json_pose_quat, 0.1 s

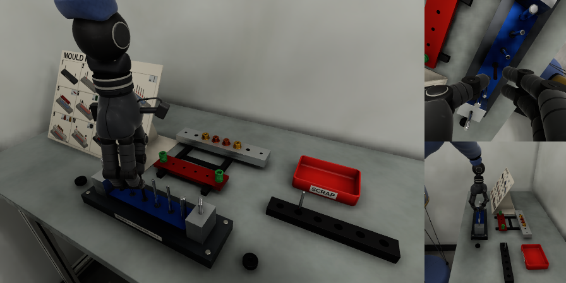R 577 -98 116, 0 0 -100, -91 -42 0, 18, tips 0 -21 177, 15 20 179, -15 20 178. Base. Camera 319 -420 435, 74 40 -54, 47 -88 -1
{"arm": {"position": [0.577, -0.098, 0.116], "rotation": [0.002, 0.844, -0.536, 0.000], "gripper": 0.018, "thumb": [0.000, -0.021, 0.177], "index": [0.015, 0.020, 0.179], "middle": [-0.015, 0.020, 0.178]}, "base": [0.000, 0.000, 0.000]}

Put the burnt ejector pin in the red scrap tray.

{"arm": {"position": [0.576, -0.098, 0.113], "rotation": [0.001, 0.844, -0.536, 0.000], "gripper": 0.019, "middle": [-0.015, 0.020, 0.179]}}
